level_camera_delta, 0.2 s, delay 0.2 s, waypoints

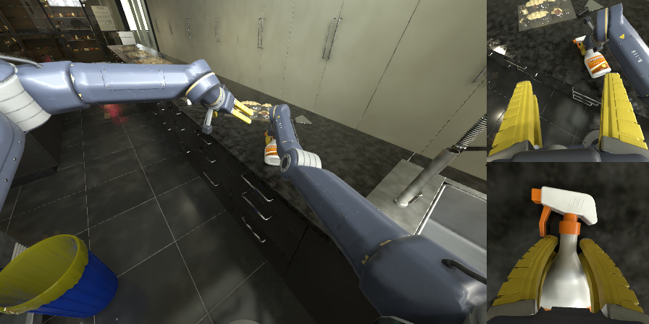R 181 559 823, 5 93 37, 99 0 -14, 37. L -40 280 604, 29 67 68, 92 0 -39, 110. Camera 1494, 0 65 76, 100 0 0

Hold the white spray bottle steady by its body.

R499488499508500499485 L500500500
